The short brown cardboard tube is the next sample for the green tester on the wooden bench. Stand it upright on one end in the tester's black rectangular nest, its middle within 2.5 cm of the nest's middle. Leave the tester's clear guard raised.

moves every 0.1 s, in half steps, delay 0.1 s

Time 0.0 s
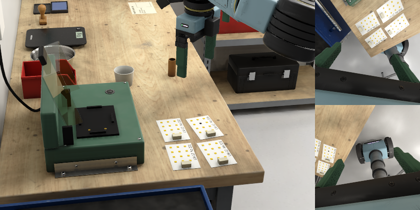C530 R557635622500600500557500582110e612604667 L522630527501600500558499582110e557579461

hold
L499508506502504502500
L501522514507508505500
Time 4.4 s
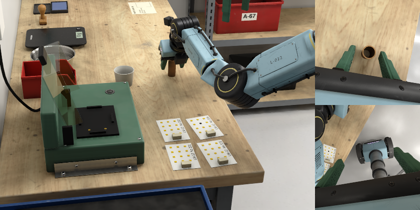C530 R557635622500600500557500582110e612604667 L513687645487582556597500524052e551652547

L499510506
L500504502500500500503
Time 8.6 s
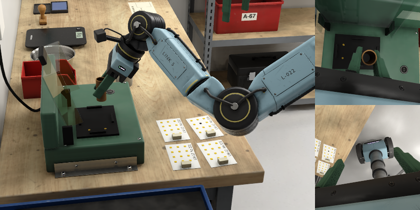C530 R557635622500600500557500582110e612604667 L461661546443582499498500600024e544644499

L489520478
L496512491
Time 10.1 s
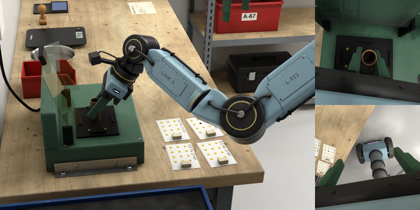C530 R557635622500600500557500582110e612604667 L459671543442582499498500600024e546647498

hold
hold
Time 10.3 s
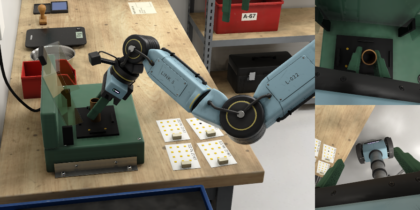C530 R557635622500600500557500582110e612604667 L459671543443582499498500600040e546647498

hold
L504494499500500500508
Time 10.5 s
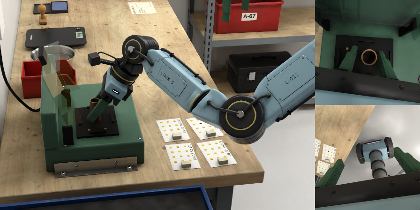C530 R557635622500600500557500582110e612604667 L459671543443582499498500600044e546647498

L510486500
L518474500500500500515
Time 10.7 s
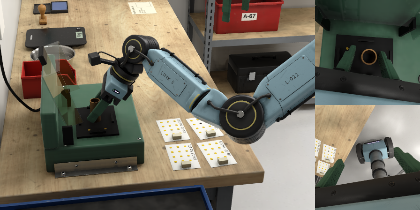C530 R557635622500600500557500582110e612604667 L459671543443582499498500600052e546647497

L527462501
L535450501500500500525
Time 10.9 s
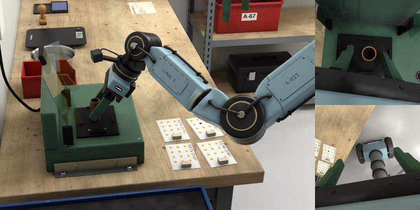C530 R557635622500600500557500582110e612604667 L462667543443582499498500600067e547647496

L541442502
L541440502500500500525
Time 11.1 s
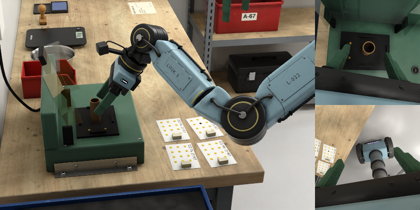C530 R557635622500600500557500582110e612604667 L466661543443582499498500600089e547646494

L537446503
L529456502500500500505
